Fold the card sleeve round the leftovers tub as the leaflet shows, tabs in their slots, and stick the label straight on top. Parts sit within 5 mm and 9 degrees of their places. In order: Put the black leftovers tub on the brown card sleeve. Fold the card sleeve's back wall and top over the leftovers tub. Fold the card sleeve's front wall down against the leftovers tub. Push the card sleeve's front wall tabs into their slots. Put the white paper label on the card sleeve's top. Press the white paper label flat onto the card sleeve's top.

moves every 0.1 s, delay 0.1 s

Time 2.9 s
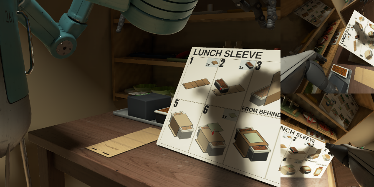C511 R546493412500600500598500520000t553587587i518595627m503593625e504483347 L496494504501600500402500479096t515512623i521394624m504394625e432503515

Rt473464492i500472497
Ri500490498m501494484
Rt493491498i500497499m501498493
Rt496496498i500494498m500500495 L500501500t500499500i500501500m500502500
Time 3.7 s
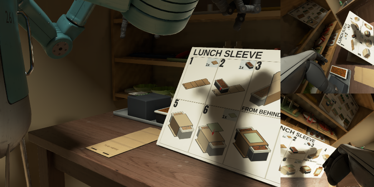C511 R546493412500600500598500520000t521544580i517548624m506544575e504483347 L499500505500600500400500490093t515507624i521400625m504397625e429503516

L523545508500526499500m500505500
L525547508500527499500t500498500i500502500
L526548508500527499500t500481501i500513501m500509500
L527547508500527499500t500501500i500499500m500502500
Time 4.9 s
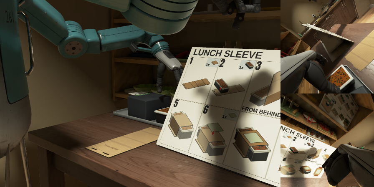C511 R546493412500600500598500520000t521544580i517547624m506544574e504483347 L524545513500600499431501573083t515502625i521404625m504404625e443502509

L501509500
L501519500
L500523500
L500524501
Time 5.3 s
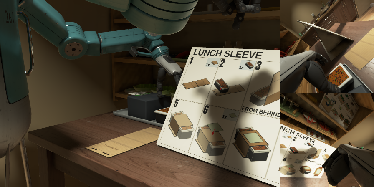C511 R546493412500600500598500520000t521544580i517547624m506544574e504483347 L524551513500600499431501572083t515502625i521404625m504404625e444503508

L500525500
L500524500
L499522501
L499518501
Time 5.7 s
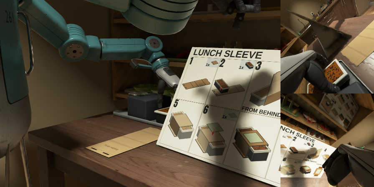C511 R546493412500600500598500520000t521544580i517547624m506544574e504483347 L524561513500600499431501572082t515501625i521404625m504404625e445505506

L499511500
hold
Lt500502499
hold
L499500501t500500499i500503500m500503500
L498500502t500496500i500505500m500505500
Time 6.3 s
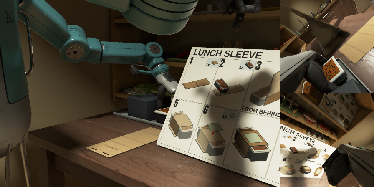C511 R546493412500600500598500520000t521544580i517547624m506544574e504483347 L524565513500600499431500572081t515500625i521404625m504404625e446505504

L497500503t500495500i500505500
L497500504t500495500i500505500m500505500
L497501504t500496500i500505500m500505500
Lt499497500i500505500m500505500
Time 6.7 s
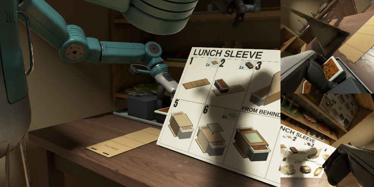C511 R546493412500600500598500520000t521544580i517547624m506544574e504483347 L523565514500600499431500572067t516492625i521410625m504410625e445505505

Lt499497500i500505500m500505500
Lt499497500i500499500m500505500
Lt500497500m500499500
Lt500489499i500509500m500504499
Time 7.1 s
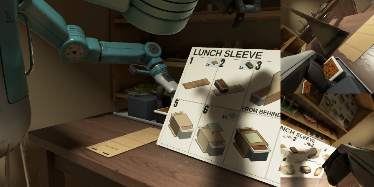C511 R546493412500600500598500520000t521544580i517547624m506544574e504483347 L523565514500600499431500572061t515489625i521413625m504414625e445505505

Lt501475495i499520498m500510498
L500500500t503464491i499527496m500515497
hold
Lt503463490i500527495m500517497
hold
L500499500
R499495500e497499504 L500494500e500495498
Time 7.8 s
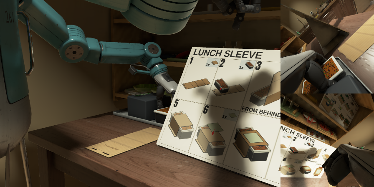C511 R546493412500600500598500520000t521544580i517547624m506544574e504483347 L523565514500600499431501572056t515486624i521416625m504415625e445505505

R499486500e493494507 L500486500e502487496
R499478500e492488509 L500478500e502479495
R499474499e492484510 L500472499e501477496
R500476499e492484508 L500473500e500477497
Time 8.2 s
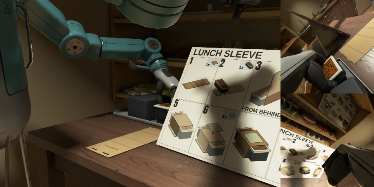C511 R546487412500600500598500520000t521544580i517547624m506544574e502480350 L523560514500600499431501572056t516486624i521416625m504415625e446500504

R500479500e493484506 L501477500e501477496
R500482500e493484505 L501480500e502478496
R500484500e493486505 L501482499e502478496
R501484500e492487506 L500483500e502478495
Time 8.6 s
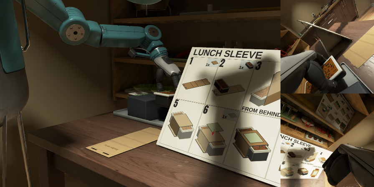C511 R546478412500600500598500520000t521544580i517547624m506544574e499473353 L523549514500600499431501572056t516486624i522416625m504415625e447490502

R501487500e491489506 L499487500501500500500e505477494
Re492496505 Le505484495
R500500500
hold
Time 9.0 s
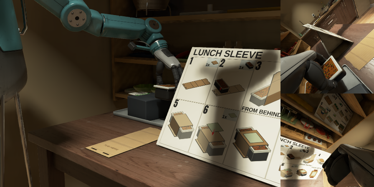C511 R546472412500600500598500520000t521544580i517547624m506544574e496468355 L523544514500600499431500572056t516486624i522416625m504415625e448481500

hold
hold
R495505500502497501500e500504494 L493498492500496500500
R491513501503494503500e500507486 L485499483500493500500
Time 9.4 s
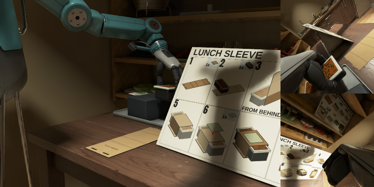C511 R546473412500600500598500520000t521544580i517547624m506544574e496469355 L523545514500600500431500572056t516486624i522416625m504415625e448482500

R488519501504492504500e500509480 L476499474500490499500
R486520502505490505500e499509477 L471497468500488499500
R484525502507487506500e497511475 L468498463500484500500
R481531503508485508500e492518476 L468498459500478500500
